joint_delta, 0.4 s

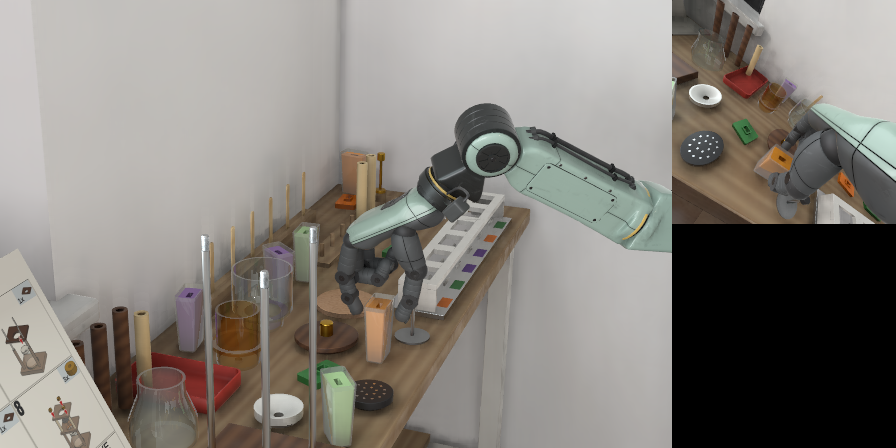R joints -86 2 117 -20 -86 29, 169 477 73, 0 0 -100, 62 79 0, 25, tips 19 25 149, 20 87 150, 8 53 90, -13 49 80. Torso joints 653. Base. Camera -1054 955 681, 88 -30 -35, -32 -95 1

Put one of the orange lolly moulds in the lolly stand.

R500499499500502501493t500505500i500495500m500500500r499499500 B500500500
